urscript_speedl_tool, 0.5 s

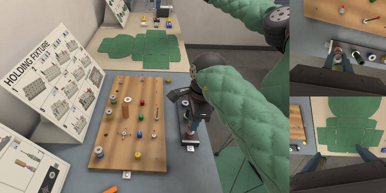R 53 243 985, 0 100 0, -22 0 98, 110. L 160 450 365, 0 100 0, 5 0 100, 24. Base. Camera 516, 0 67 74, 100 -1 0

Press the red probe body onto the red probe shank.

speedl(in_tool([0.000, 0.000, 0.000, 0.00, 0.00, 0.00]), a=5) # right
rq_move(0) # right
speedl(in_tool([-0.002, 0.003, 0.024, 0.00, 0.00, 0.00]), a=5) # left
rq_move(254) # left
set_base([0.000, 0.000, 0.000])
